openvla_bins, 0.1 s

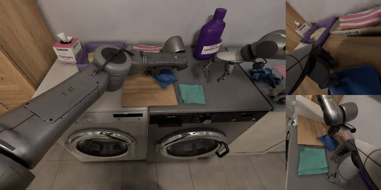R 327 -86 642, -4 63 78, -78 -50 37, 39, tips 14 23 134, 25 79 135, 7 79 135, -11 79 131. L 59 -131 809, 0 66 75, 84 41 -36, 29, tips 15 -29 133, 25 -74 135, 6 -75 135, -11 -73 131. Base. Head 0 49. Camera 547, 0 -66 -75

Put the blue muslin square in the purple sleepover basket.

128 128 128 128 128 128 97 128 128 128 128 128 128 128 128 128 128 128 128 129 129 127 128 128 128 60 128 134 131 128 125 130 128 127 129 128 129 128 128 128 128 128 128
